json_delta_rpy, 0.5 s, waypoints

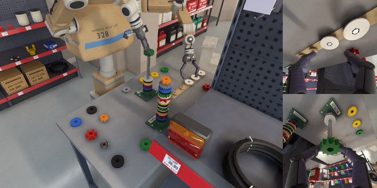R 394 19 306, 27 30 -92, -72 69 1, 42, tips 0 -29 145, 0 30 146. L 521 306 64, 41 -28 -87, 55 84 -1, 74, tips 0 46 146, 0 -45 147. Base. Camera 987 -646 754, -53 55 -65, 71 70 1

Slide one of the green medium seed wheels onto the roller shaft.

{"right": {"position": {"x": 0.4, "y": -0.1, "z": -11.0}, "grip": 0.22, "thumb": {"thumb_x": 0.0, "thumb_y": 10.6, "thumb_z": -2.7}, "index": {"index_x": 0.0, "index_y": -16.5, "index_z": -4.0}}, "left": {"position": {"x": 0.1, "y": 0.3, "z": -0.1}, "thumb": {"thumb_x": 0.0, "thumb_y": 0.7, "thumb_z": 0.0}, "index": {"index_x": 0.0, "index_y": -0.7, "index_z": -0.1}}}
